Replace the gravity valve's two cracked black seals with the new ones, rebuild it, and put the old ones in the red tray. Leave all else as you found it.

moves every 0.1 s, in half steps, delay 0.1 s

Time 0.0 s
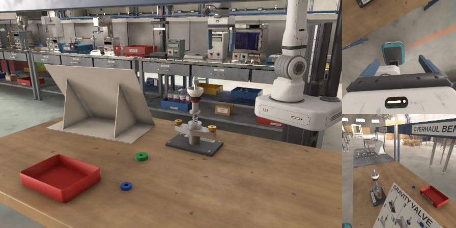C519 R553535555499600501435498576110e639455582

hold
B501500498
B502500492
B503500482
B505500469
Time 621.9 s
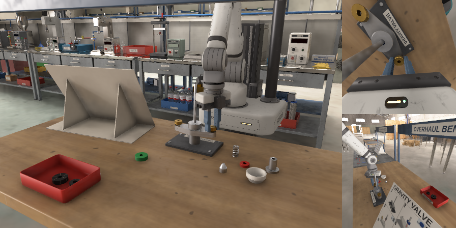C519 R534593469502600500587498549027e555463528

R500500500500502500490
R500500500500506500500
R500500500500508500500
R500500500500512500500
R500500500500514500500
R500500500500514500500
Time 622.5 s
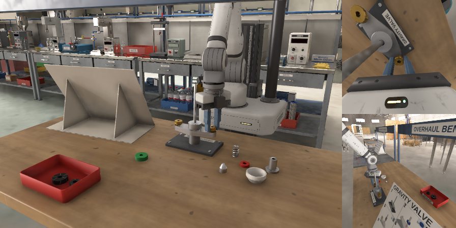C519 R534593469502600500589499545026e555463528

R500500500500514500500
R500500500500514500500
R500500500500512500500
hold
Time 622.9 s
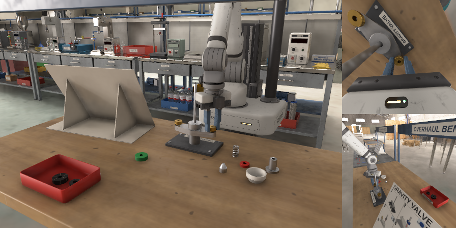C519 R534593469502600500592499538026e555463528

R500500500500506500500
hold
hold
hold
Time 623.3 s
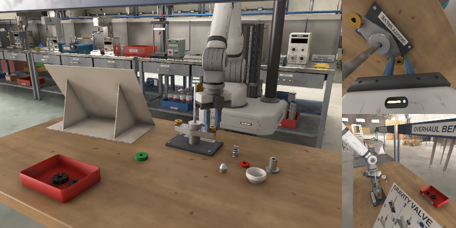C519 R534593469502600500593499536026e555463528

hold
R500500500500504500515
R500500500500504500510
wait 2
R500500500500502500500
hold
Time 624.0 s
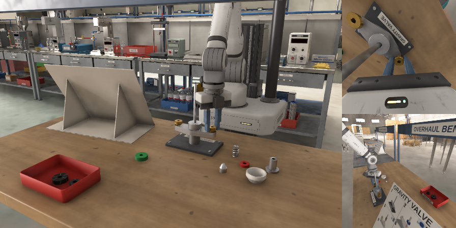C519 R534593469502600500594498535028e555463528

hold
hold
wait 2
R502494499
R502488499
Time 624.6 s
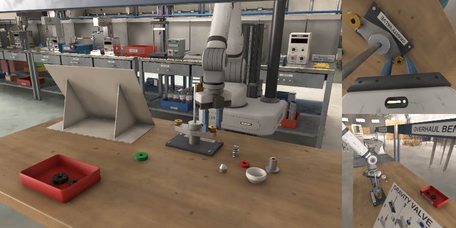C519 R534593469502600500594498534036e555463528

R505480497
R511476495500498500500
R529472485500492500500
R547472477500486500500
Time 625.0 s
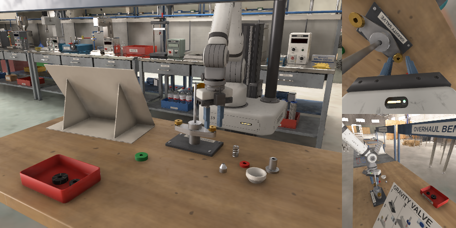C519 R535589468502600500594498535036e556462530

R560478471501480502500
R561488472503474505500
R547498480504472509500
R530504487506472513500
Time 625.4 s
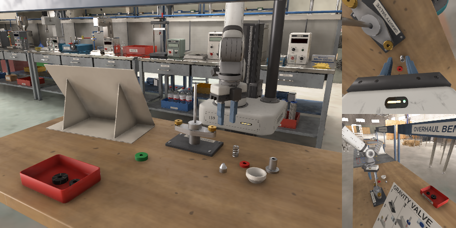C519 R545585464500600501589499545036e561461531

R517508493507472514500
R513508494509470516500
R509510496509470516500
R508510497509472516500
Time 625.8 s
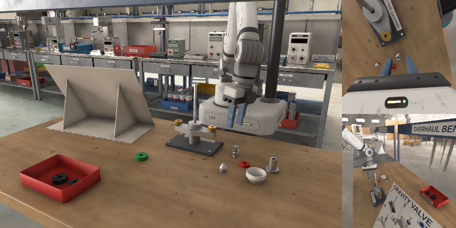C519 R551586461488599505576506565036e565463527

R505512497507472517500
R505510497507472517500
R506512498510472518500
R506512498510472518500
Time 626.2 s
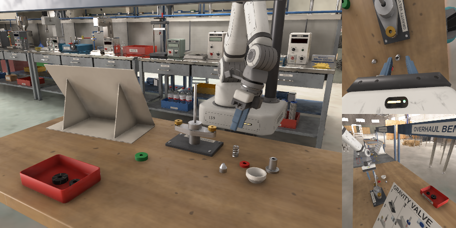C519 R553588461477597507562510578036e568464523

R505512497507472517500
R505512497507472517500
R505512497510472518500
R507510495510472518500
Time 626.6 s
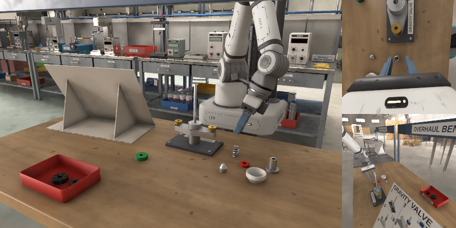C519 R554591460461592506541511591036e572466519

R505510497507472517500
R505510497507472517500
R507512495510472518500
R505512494510472518500
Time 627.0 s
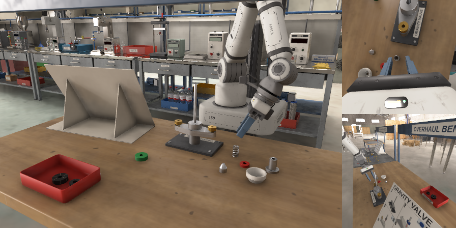C519 R555594460449586502520509598036e576468516

R505512494507472517500
R504512495507472517500
R504516495510472518500
R501520494509472516500
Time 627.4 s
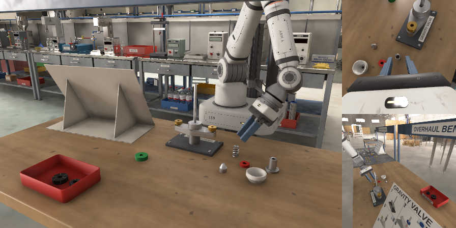C519 R556596458439579496499505600036e581471512

R494526495505480511500
R488528496502490506500
R485528496
R486522497
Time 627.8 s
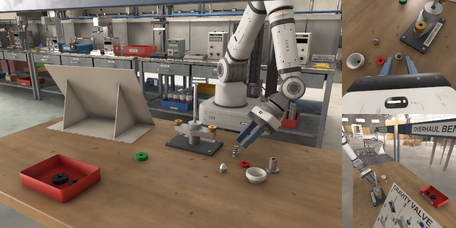C519 R555601457433574490484499599036e583475507

R487518499
R489514498
R492514498
R492512498
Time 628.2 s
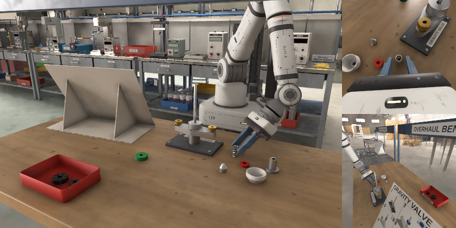C519 R552605457433574490484499599036e583477504

R492508498
R494506499
hold
hold
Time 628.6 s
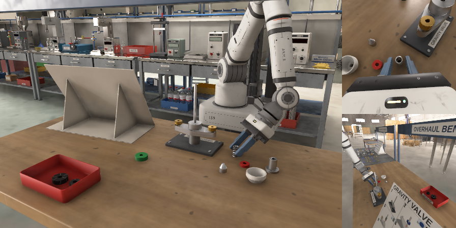C519 R550608456433574490484500599036e582478502

hold
R498498501500500500497
hold
R500500500
R500500500500500500497
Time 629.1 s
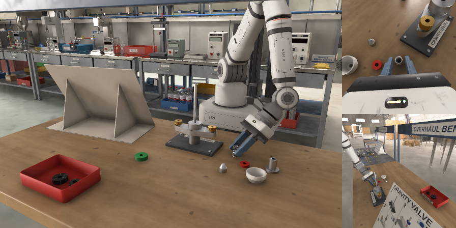C519 R550608456433574490484499599033e582478502

hold
R500500500500500500497
hold
R500500500500500500497
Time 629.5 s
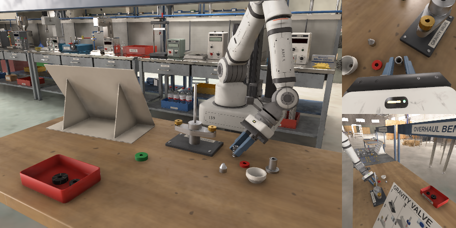C519 R550608456433574490484500599027e582478502

hold
R500498500500500500497
hold
R500500500500500500497
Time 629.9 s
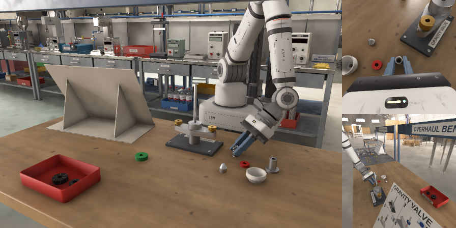C519 R550608456433574490484499599021e582478502

hold
R500500500500500500497
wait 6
R500496500
R500488500
R500480500
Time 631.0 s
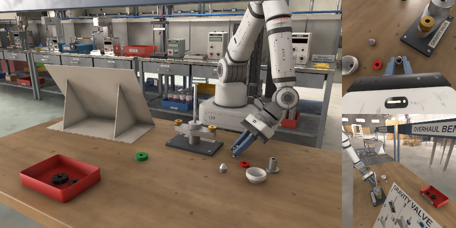C519 R550607456433574490484499599020e582478502

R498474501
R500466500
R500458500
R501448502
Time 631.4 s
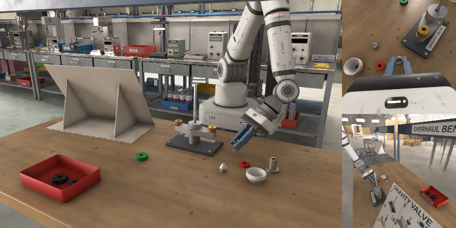C519 R550601456433574490484500599020e581475506

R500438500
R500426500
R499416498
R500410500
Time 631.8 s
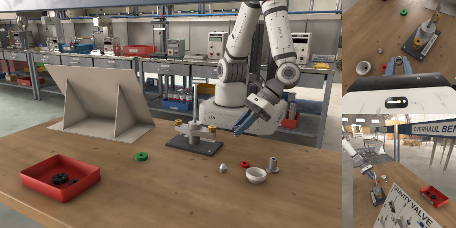C519 R550587456433574489484500599020e579468516

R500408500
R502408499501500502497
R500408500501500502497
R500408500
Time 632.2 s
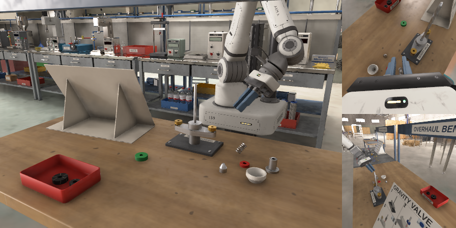C519 R551568456433574490484499599016e576462530

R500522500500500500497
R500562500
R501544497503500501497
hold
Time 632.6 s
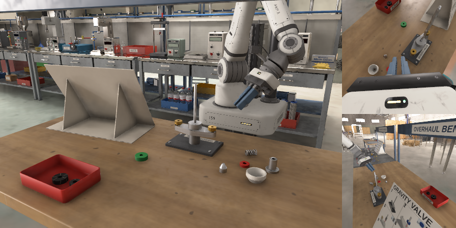C519 R551569455433573490484499599007e576461531

R499496506498500501497
R501504497499500498536
R503508498500500493500
R507512503503502486500
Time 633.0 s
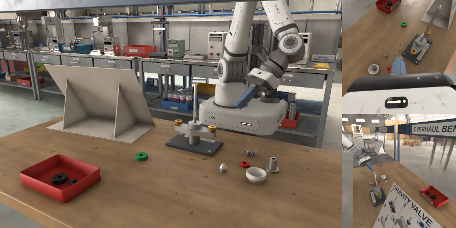C519 R551569456434574489484499599000e576461531

R512518504502504479500
R516526501503504473500
R518528505504504468500
R519530504505504465500
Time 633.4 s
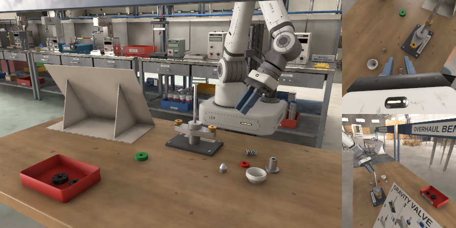C519 R554573457446584493486500599035e574461531

R521530502504504463500
R521530502502504464500
R521530502502504464500
R519530504504504463500
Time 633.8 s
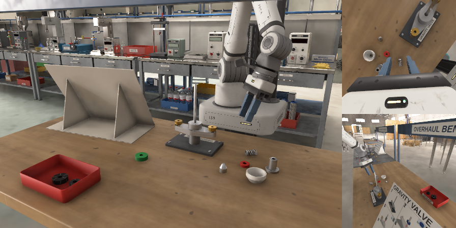C519 R558580457469595497489500599042e571461531

R518528502504502463500
R517526503504502463500
R516526501504502463500
R513526501504504463500
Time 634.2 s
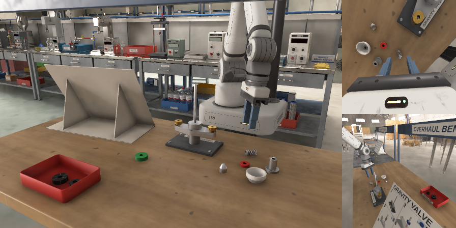C519 R563585458495600500491500600042e568462528

R510524500504502463500
R508522502502502464500
R506522501502500464500
R503522501502500464500
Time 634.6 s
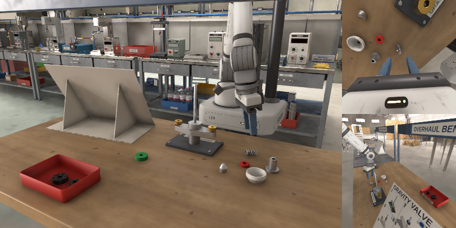C519 R565590458521598502492499600042e563464523

R500522500504500463500
R500520500502500464500
R500518500502500467500
R500514500502500472500
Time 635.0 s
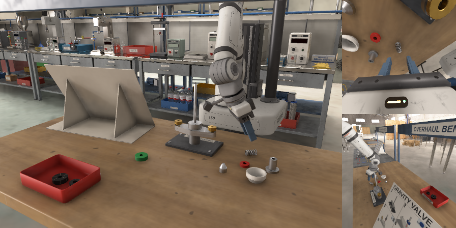C519 R566594458545589505492499600042e555469515

R498510501501500477500
R498506501500500486500
R500502500500500493500
hold
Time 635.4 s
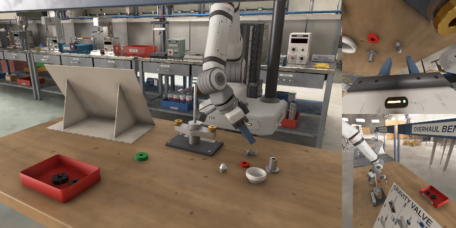C519 R565596458557582505492499600042e549473510

R500500500
hold
hold
R501506502
R503510501500498500500
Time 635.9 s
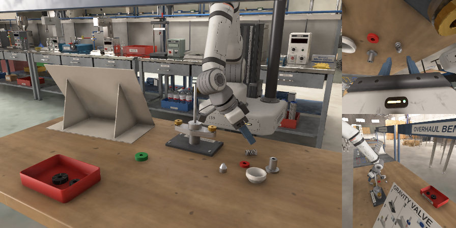C519 R566596458557582505492499600042e549474510

R506516501
R506520501500496500500
R507526503
R507530500500496500500
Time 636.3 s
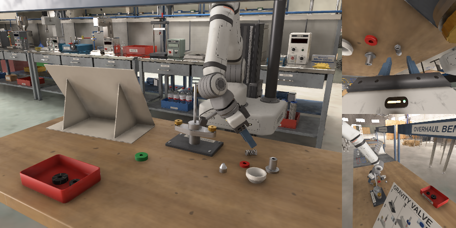C519 R567600458557582507490499599042e549475508

R507528500502496499500
R506524501500496500500
R503520501
R503516501
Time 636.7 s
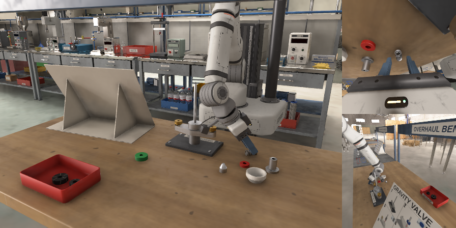C519 R568605458557582508487499599042e548479504

R502512499
R500508500
R500506500
hold
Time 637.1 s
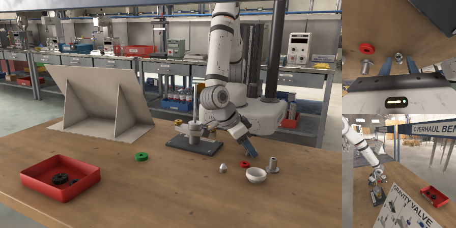C519 R568608458557582508487499599042e548480502

R500502500
hold
hold
R500500500501500502494
hold
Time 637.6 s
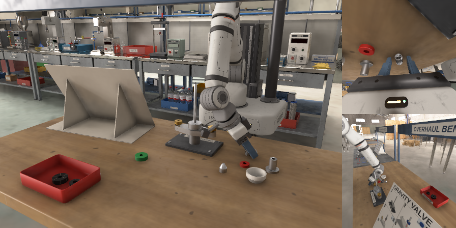C519 R568608458557582508487499599042e548481501

hold
hold
R501498502499500498494
hold
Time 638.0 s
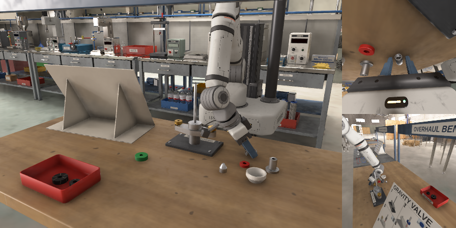C519 R568608458557582509487499599031e548481501

R498500501500500500494
hold
R500500500500500500494
hold
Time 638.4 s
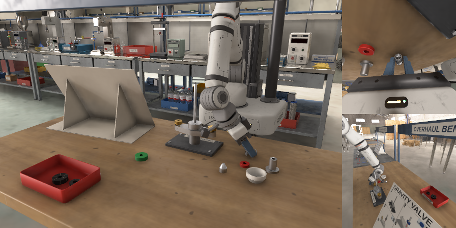C519 R568608458557582508487499599019e548480501

R500500500500500500494
R500500500
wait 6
R500498500
R500494500
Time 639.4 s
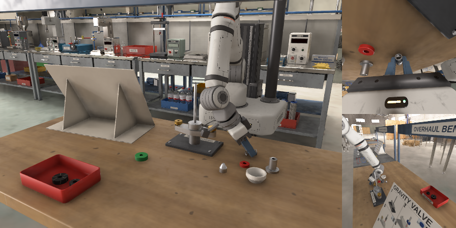C519 R568608458557582508487499599018e548480501

R500490500
R500488500
R500488500
R500488500
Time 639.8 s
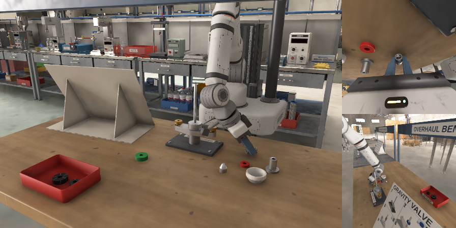C519 R568606458557582508487499599018e548480502

R500488500
R501488502
R501490502
R500492500
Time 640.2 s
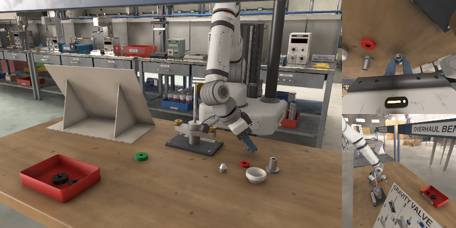C519 R568604458557582508487499599018e549478504

hold
hold
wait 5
R498498501501500504500
R498498501500500510500
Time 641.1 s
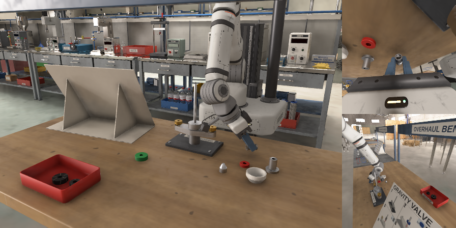C519 R568603458557582508487499599018e549478504

R499496503499500516500
R501496502498500518500
R498496501498500521500
R497496499498500526500
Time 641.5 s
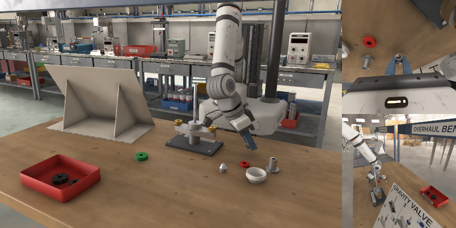C519 R568603459547588507487498599018e552475507

R497494499497502527500
R498494501497502527500
R497494502498500526500
R497496502499500527500
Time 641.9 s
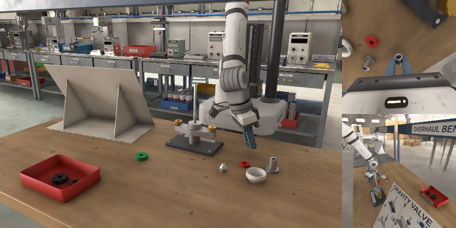C519 R567602459530595505489498599018e558471511

R496496501499500527500
R497494502497500527500
R498494501497500527500
R498494501498502526500
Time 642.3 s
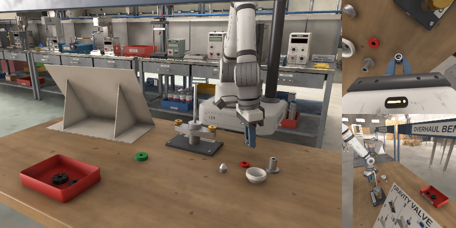C519 R566602459511599503489498599018e563469515

R497496499498502526500
R496496501497500527500
R497494502497500527500
R497494502498500526500
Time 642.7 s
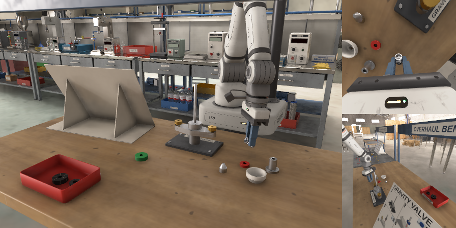C519 R565601459495600502490498599018e568468516

R496494501498502526500
R496496501497502527500
R497494502498500528500
R498494501499500527500
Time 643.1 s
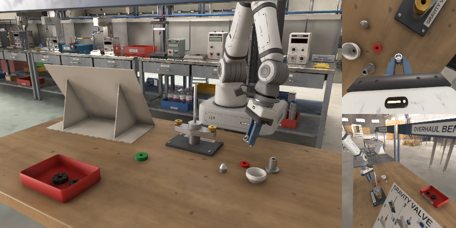C519 R564600459474596499491498600018e573468517

R497494499498502526500
R496496501497502527500
R497494502497500527500
R498494501497500527500
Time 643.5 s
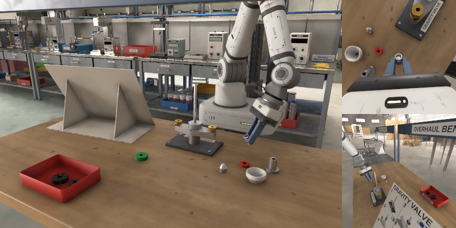C519 R563599459456590498492498600018e578469515

R496494501498500526500
R496494501498500526500
R496494501497500527500
R498494501497500527500
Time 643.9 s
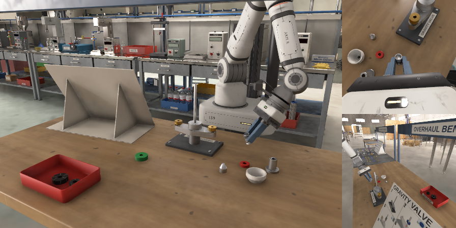C519 R562598459440580496492499600018e583471512

R498494501498502526500
R497494502498502526500
R497496502498500526500
R497496499499500523500
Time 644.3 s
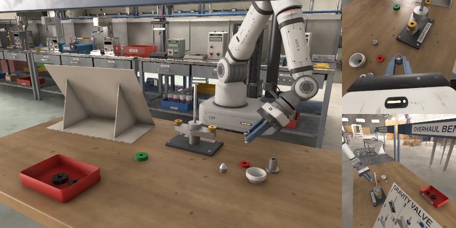C519 R561596460426567495493500600018e588475509

R497496499498500518500
R498496501498500511500
R499498503499500506500
hold
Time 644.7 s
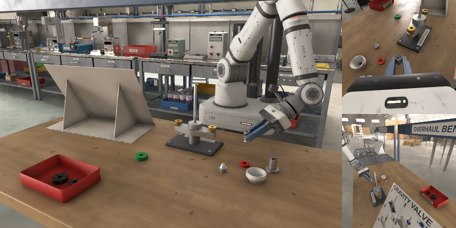C519 R560596460419558494493500600018e592478505

hold
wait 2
R498496501
R498494501
R496488501
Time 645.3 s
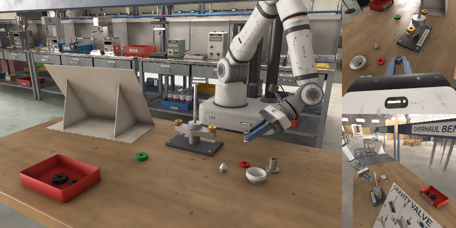C519 R560596460419558494493500600018e592478505

R494486502
R491482504
R490478507
R491476504
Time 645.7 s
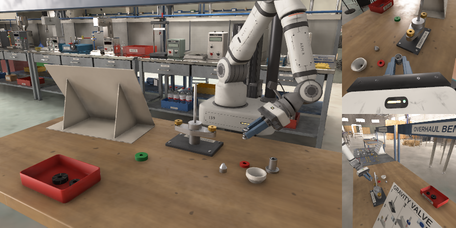C519 R559593460419558494493500600018e591476507

R491476504
R489474505
R489474505
R489474505
